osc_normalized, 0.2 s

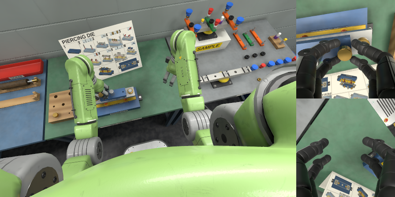R 446 -232 190, 1 0 -100, -72 70 -1, 60, tips 18 -38 146, 18 38 147, -18 38 147, -18 -38 147. L 448 163 155, 0 0 -100, 16 99 0, 19, tips 18 17 147, 18 -18 147, -18 -17 147, -18 17 147. Base. Head -13 67. Camera 89 -13 838, 38 -9 -92, -23 -97 0

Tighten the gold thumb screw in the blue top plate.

[0.000, 0.000, 0.000, 0.000, 0.000, 0.000, 0.04, 0.000, 0.000, 0.000, 0.000, 0.000, 0.000, 0.000, 0.000, 0.000, 0.000, 0.000, 0.000, 0.000, -0.002, -0.002, -0.003, -0.001, 0.662, 0.71, 0.000, 0.000, 0.000, 0.000, 0.000, 0.000, 0.000, 0.000, 0.000, 0.000, 0.000, 0.000, 0.000, 0.000, 0.000, 0.000, 0.000]
